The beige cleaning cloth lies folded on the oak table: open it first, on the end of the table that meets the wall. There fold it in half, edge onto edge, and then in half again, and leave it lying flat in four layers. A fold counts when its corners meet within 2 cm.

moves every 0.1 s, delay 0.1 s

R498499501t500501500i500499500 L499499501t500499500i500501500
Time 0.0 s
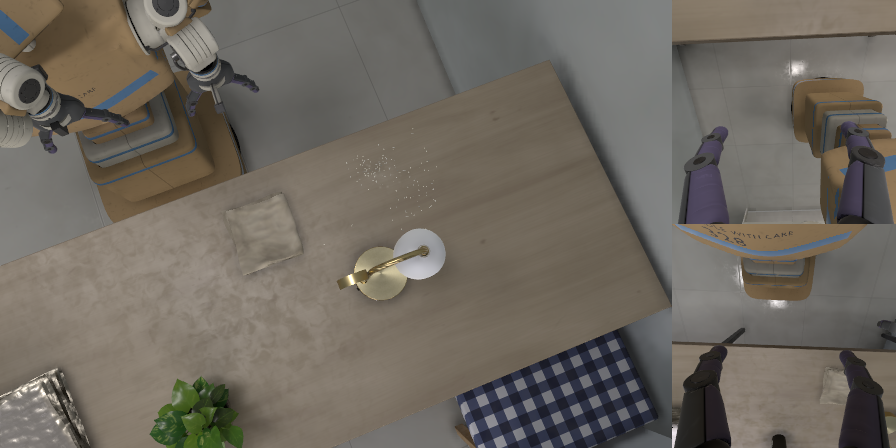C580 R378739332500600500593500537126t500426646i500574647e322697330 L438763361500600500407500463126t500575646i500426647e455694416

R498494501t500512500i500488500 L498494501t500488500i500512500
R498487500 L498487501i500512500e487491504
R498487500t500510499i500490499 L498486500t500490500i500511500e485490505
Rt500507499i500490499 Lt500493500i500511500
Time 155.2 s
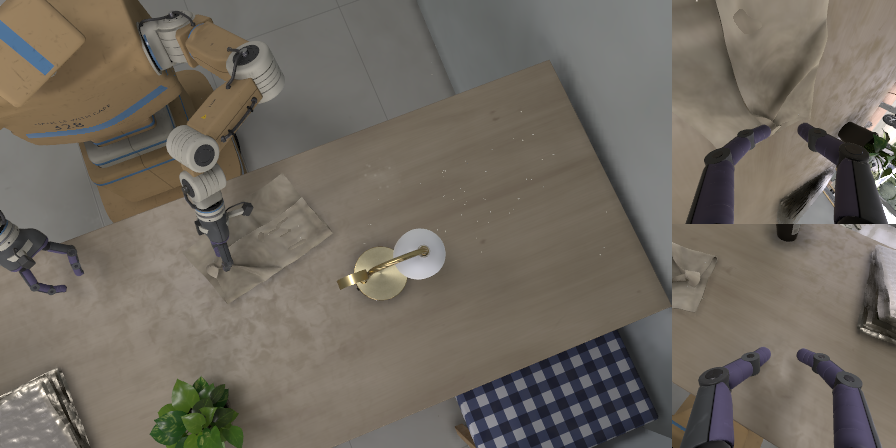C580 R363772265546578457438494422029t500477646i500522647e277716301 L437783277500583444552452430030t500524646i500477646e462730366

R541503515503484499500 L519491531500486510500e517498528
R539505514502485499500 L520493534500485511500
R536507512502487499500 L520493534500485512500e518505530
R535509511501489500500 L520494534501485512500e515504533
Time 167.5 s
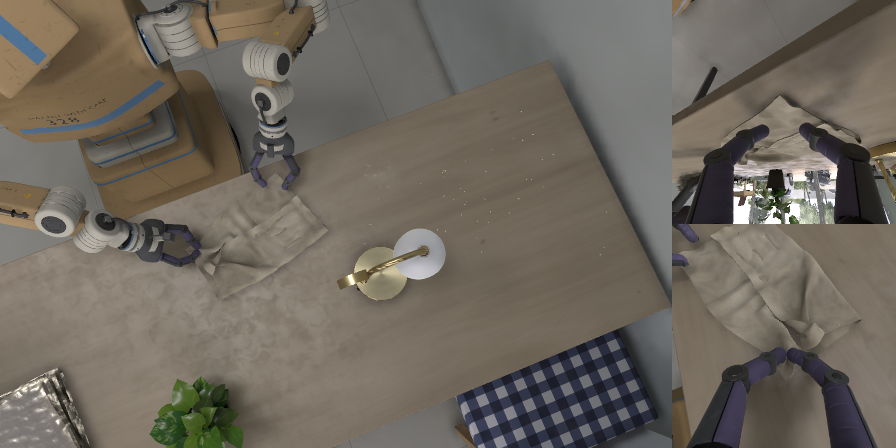C580 R419791283559581496494500400000t500495647i500511647e322729302 L463793322493581441599499487034t500526646i500475647e483752411

L499505501
L499505501
L499503501
hold
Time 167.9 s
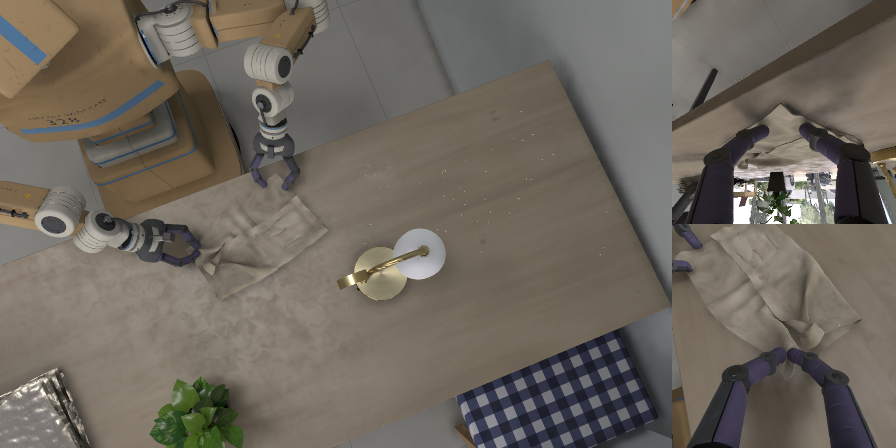C580 R419791283559581496494500400000t500495647i500511647e322729302 L463796322493581442599499487034t500526646i500475647e483753411

hold
hold
hold
hold
hold
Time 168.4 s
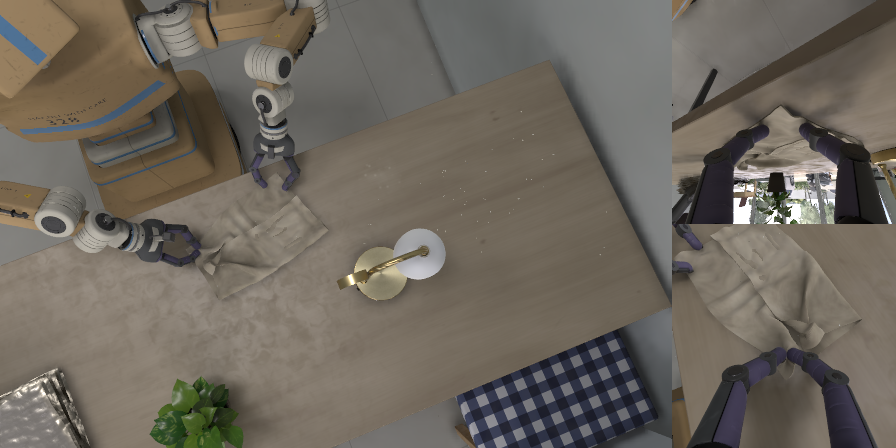C580 R419791283559581496494500400000t500495647i500511647e322729302 L464796322493581442599499487034t500526646i500475647e483753411

hold
L498500500
L498501500
L499501501
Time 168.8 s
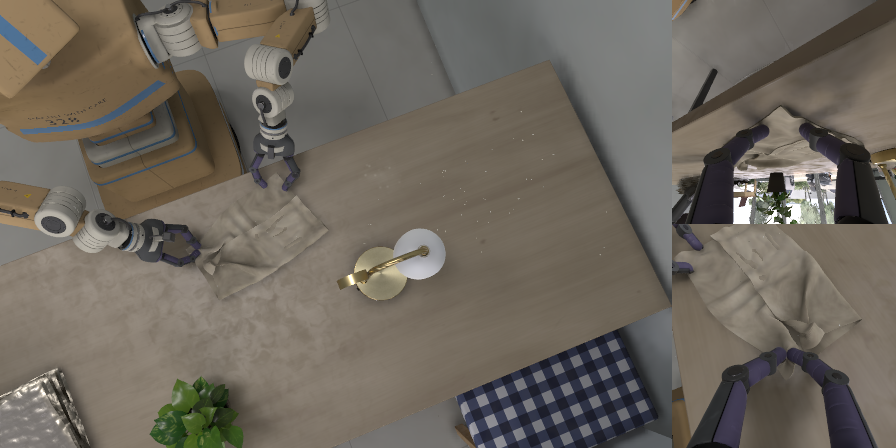C580 R419791283559581496494500400000t500495647i500511647e322729302 L463796322493581441599499487034t500526646i500475647e483753411

L499501501
Li500499500
L499501501
hold
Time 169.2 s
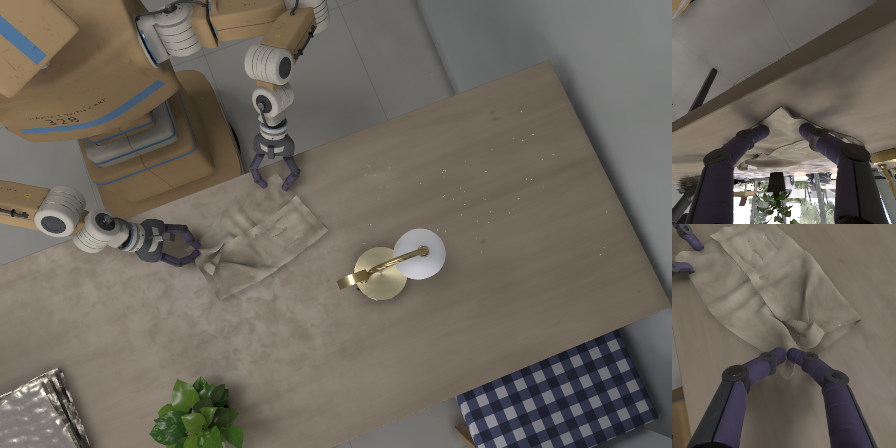C580 R419791283559581496494500400000t500495647i500511647e322729302 L463796322493581441599499487033t500526646i500475646e483753412

hold
hold
hold
hold
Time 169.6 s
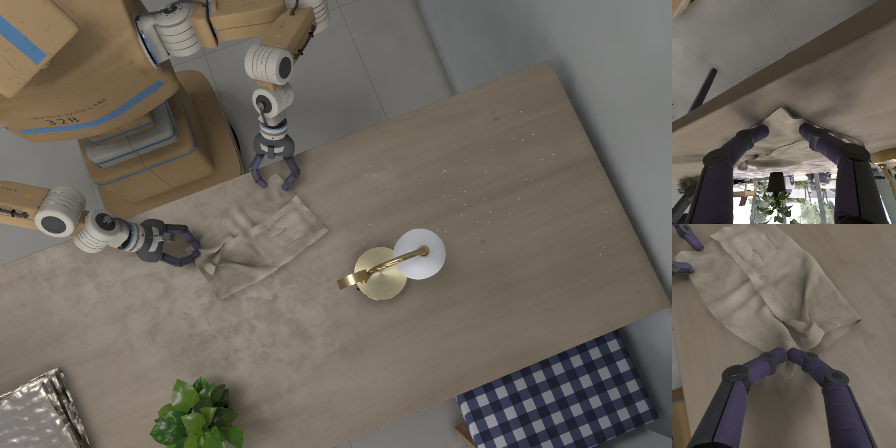C580 R419791283559581496494500400000t500495647i500511647e322729302 L463796322493581441599499487034t500525646i500475646e483753412

Lt500497500i500501501
Lt500495500i500504501
L498501501t500495500
Lt500495500i500505500
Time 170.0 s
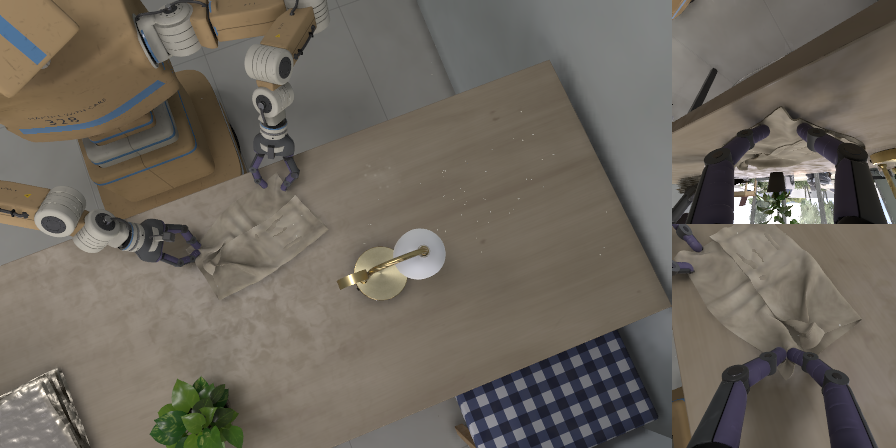C580 R419791283559581496494500400000t500495647i500511647e322729302 L463796322493581441599500487027t500521646i500477647e483753412

L499501500t500495500i500506500
Lt500495500
Lt500495500i500505500
L498500501t500495500i500505500
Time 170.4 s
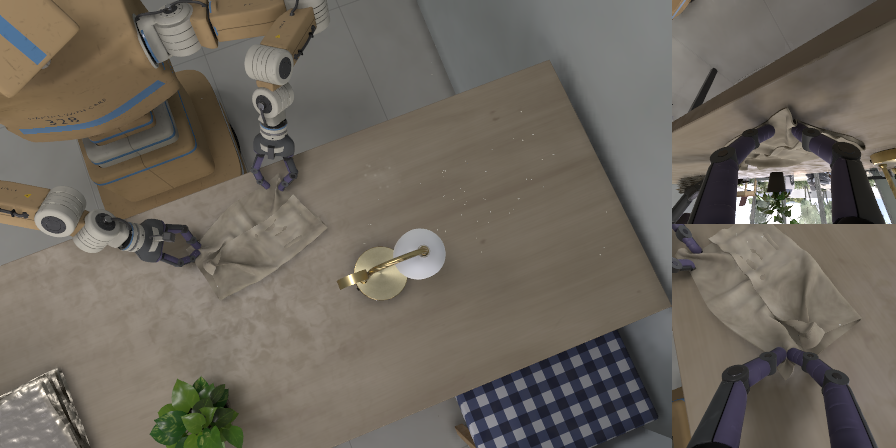C580 R419791283559581496494500400000t500495647i500511647e322729302 L463796322493581441599499487016t500516646i500483646e483753411

Lt500495500i500505500
Lt500495500i500505500
L499501501t500495500i500505500
Lt500495500i500505500
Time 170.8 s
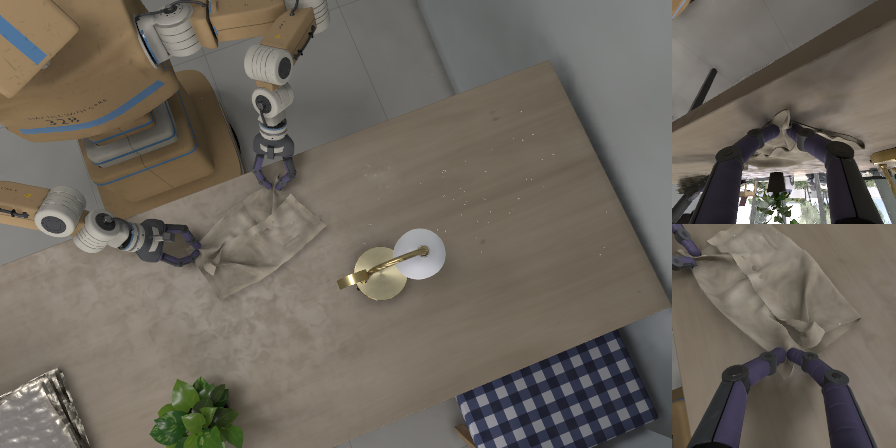C580 R419791283559581496494500400000t500495647i500511647e322729302 L463796322493581441599499487004t500509646i500489646e483753411

Lt500495500i500505500
Lt500495500i500505500
L498501501t500494500i500506500
Lt500496498i500505498
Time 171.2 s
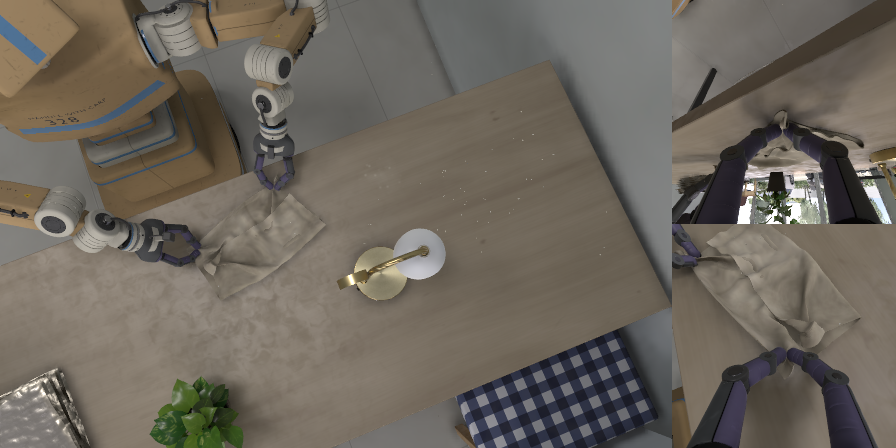C580 R419791283559581496494500400000t500495647i500511647e322729302 L463796322493580441599499487000t500507648i500490648e483753411

L498501500t500490495i500514494
Lt500484492i500521490
Lt500483492i500523489
L498500501
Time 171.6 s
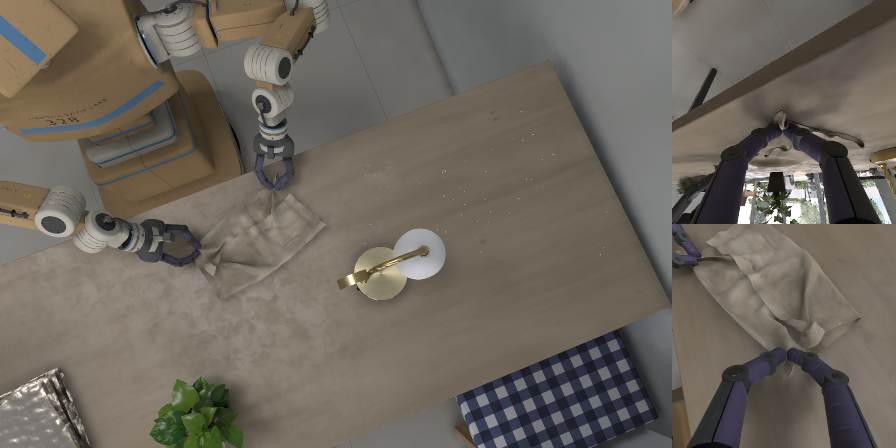C580 R419791283559581496494500400000t500495647i500511647e322729302 L463796322493581441599499487000t500507647i500491647e483753411

Lt500483492
L498501500
L497501500
hold
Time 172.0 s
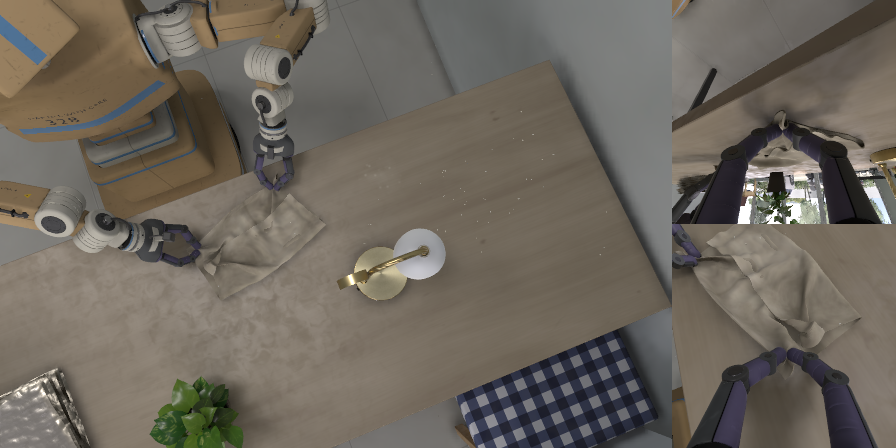C580 R419791283559581496494500400000t500495647i500511647e322729302 L463796322493581441599499487000t500507647i500491647e483753411

L497501500
hold
L497500500
L497501500
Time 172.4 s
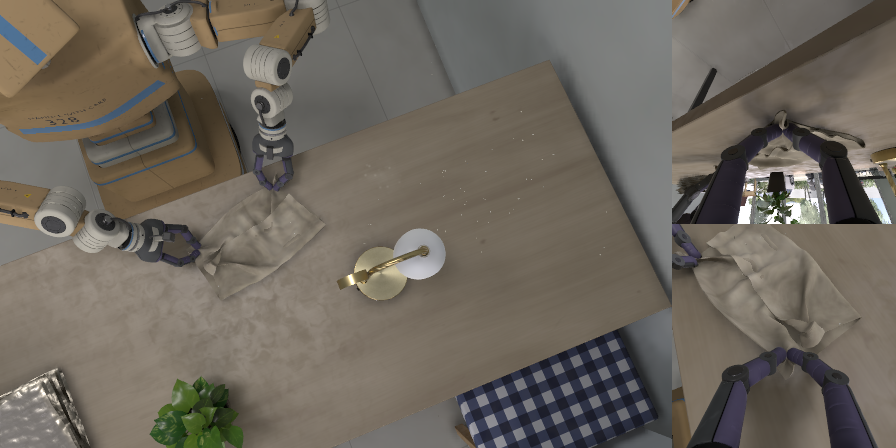C580 R419791283559581496494500400000t500495647i500511647e322729302 L463796322493581441599499487000t500507647i500491647e483753411

L497501499
hold
hold
hold
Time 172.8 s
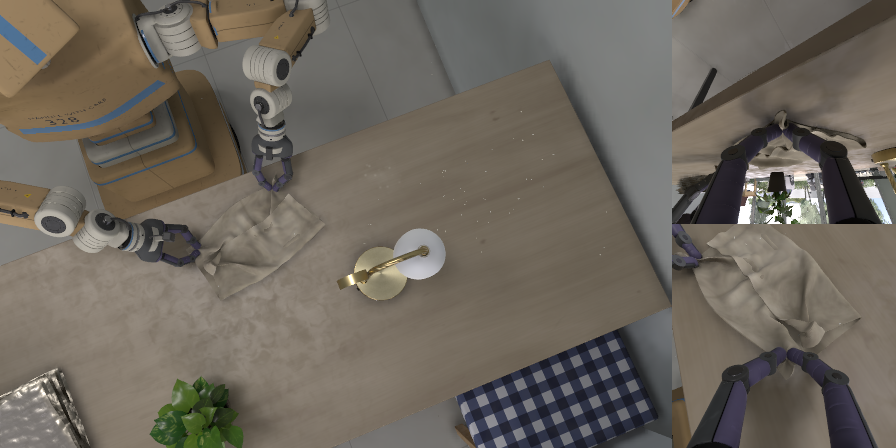C580 R419791283559581496494500400000t500495647i500511647e322729302 L463796321493581441599499487000t500507647i500491647e483753410

hold
hold
hold
hold
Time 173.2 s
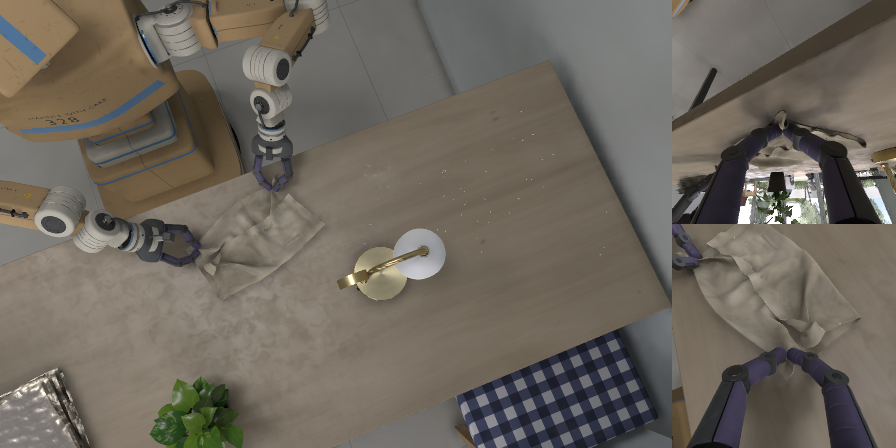C580 R419791283559581496494500400000t500495647i500511647e322729302 L463796321493581441599499487000t500507647i500491647e483753410

hold
L499495501
L498492501
L498485500t500485493i500520491
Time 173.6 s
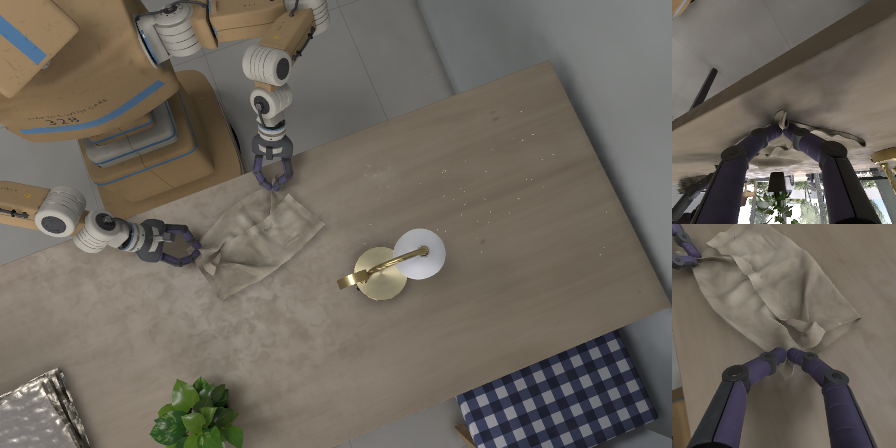C580 R419791283559581496494500400000t500495647i500511647e322729302 L463795321493581442599499487000t500507647i500491647e483752410

L498481500t500489495i500515494
L498485501t500490496i500513495
L499493501
hold
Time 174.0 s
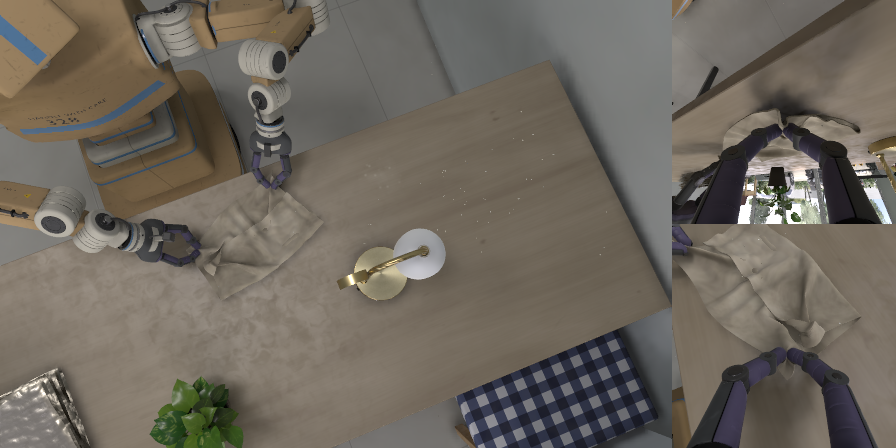C580 R419791283559581496494500400000t500495647i500511647e322729302 L462790321493581441599499487000t500507647i500490648e483750409

hold
hold
hold
hold
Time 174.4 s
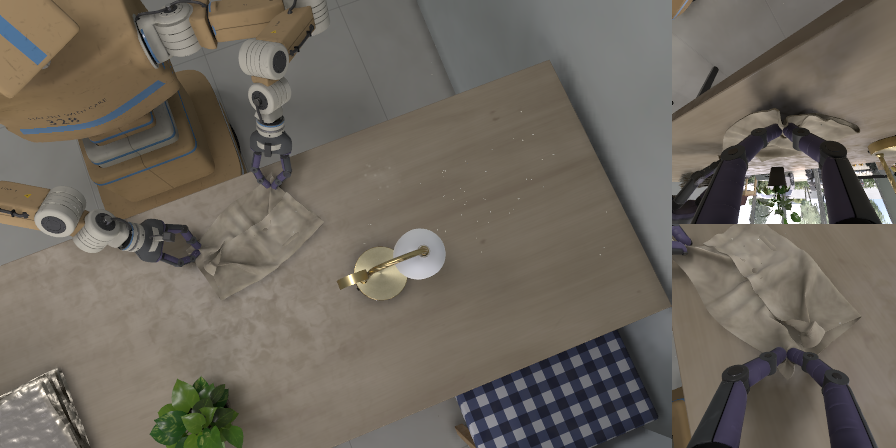C580 R419791283559581496494500400000t500495647i500511647e322729302 L462790321493581442599499487000t500507647i500490648e483750409

hold
hold
hold
hold
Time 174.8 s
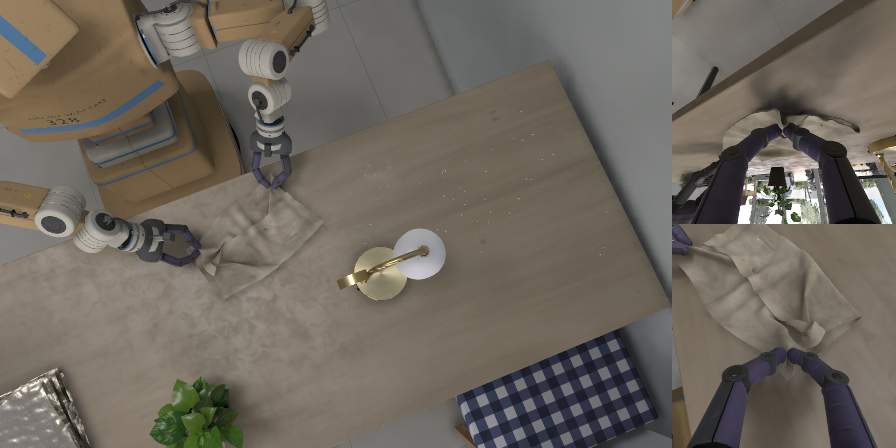C580 R419791283559581496494500400000t500495647i500511647e322729302 L462790321493581442599499487000t500507647i500490648e483750409

hold
hold
hold
hold
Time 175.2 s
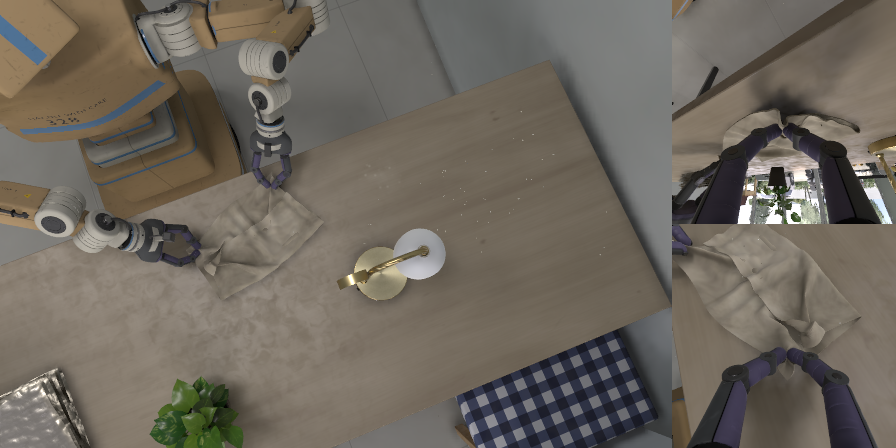C580 R419791283559581496494500400000t500495647i500511647e322729302 L462790321493581442599499487000t500507647i500490648e483750409

hold
hold
hold
hold
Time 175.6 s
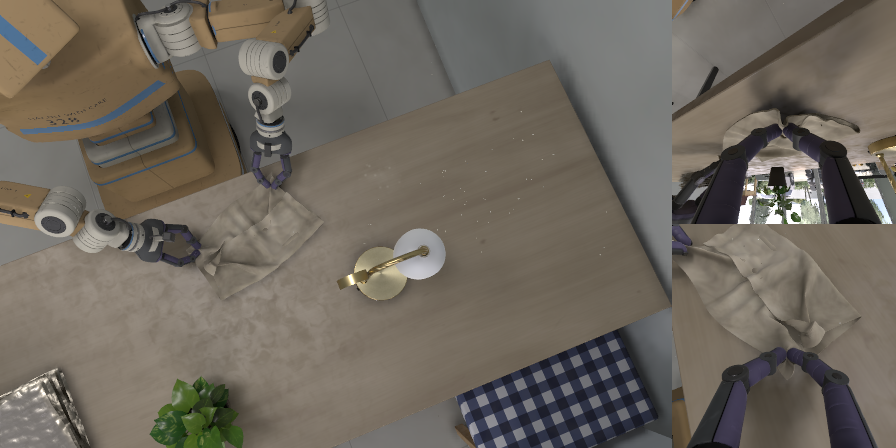C580 R419791283559581496494500400000t500495647i500511647e322729302 L462790321493581442599499487000t500507647i500490648e483750409

hold
hold
hold
hold
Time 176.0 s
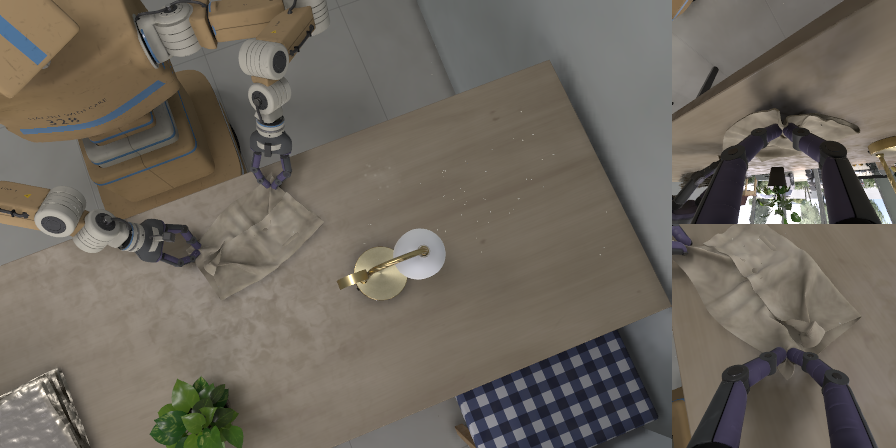C580 R419791283559581496494500400000t500495647i500511647e322729302 L462790321493581442599499487000t500507647i500490648e483750409

hold
hold
R499498501
R499493501e502496502 L498493500e500498496
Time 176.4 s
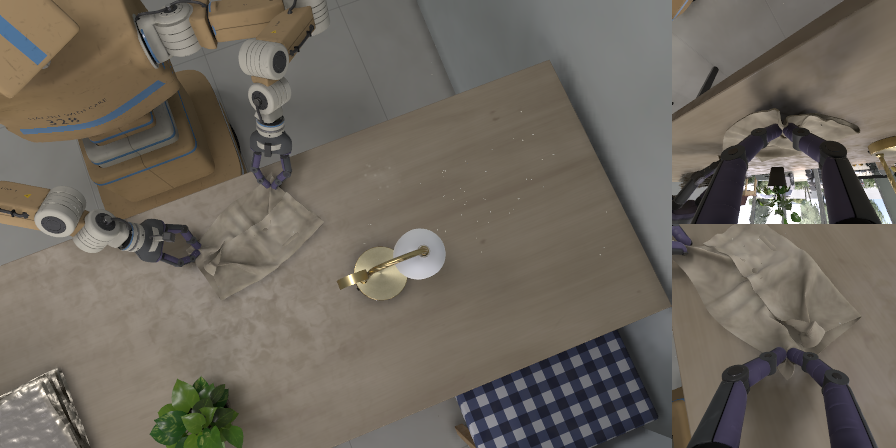C580 R419791283559581496494500400000t500495647i500511647e322729302 L462790321493581442599499487000t500507647i500490648e483750409

R498485501e502488505 L498485501e501494494
R498477501e502481506 L499478501e500489494
R498473501499500500500e503478507 L499473501e500483495
R499469501e503475508 L499468500e499477495
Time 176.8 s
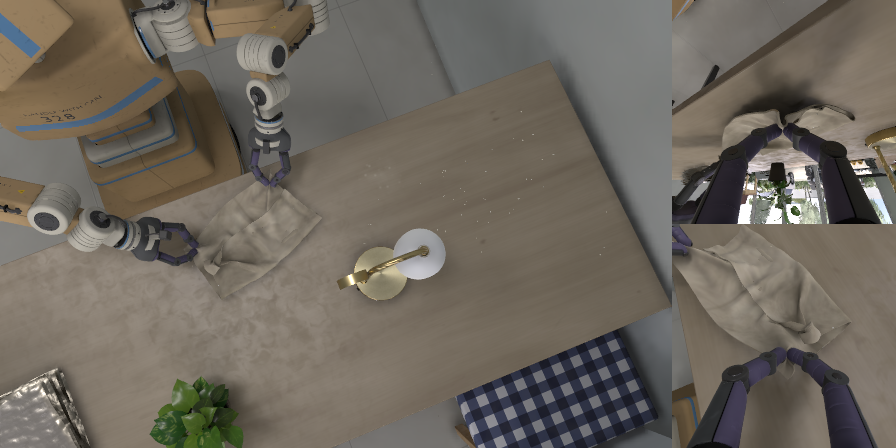C580 R419782283559581495494499400000t500495647i500511647e322721304 L462782321493581441599500487000t500507647i500490648e483745407

R498472501e503477507 L498471501e498476497
R498474500e503479506 L499474501e498477499
R499477501e503481505 L499477500e499479499
R499477501e503481505 L499477500e499479499
